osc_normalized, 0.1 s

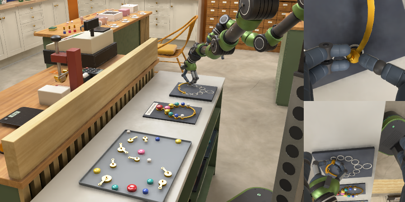R 700 -231 992, -14 22 -97, -84 -54 0, 126, tips 0 -75 146, 12 74 147, -12 74 147. L 689 -28 850, -11 10 -99, 99 0 -11, 11, tips 0 14 129, 12 -13 131, -12 -14 130. Base. Camera -712 1380 1608, 72 -57 -41, -62 -79 0

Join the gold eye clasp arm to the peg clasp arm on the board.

[0.000, 0.000, 0.000, 0.000, 0.000, 0.000, -1.00, 0.000, 0.000, 0.000, 0.000, 0.000, 0.000, 0.000, 0.000, 0.000, 0.000, 0.007, -0.008, 0.000, 0.000, 0.000, 0.89, 0.000, 0.000, 0.000, 0.000, 0.000, 0.000, 0.000, 0.000, 0.000, 0.000, 0.000, 0.000]
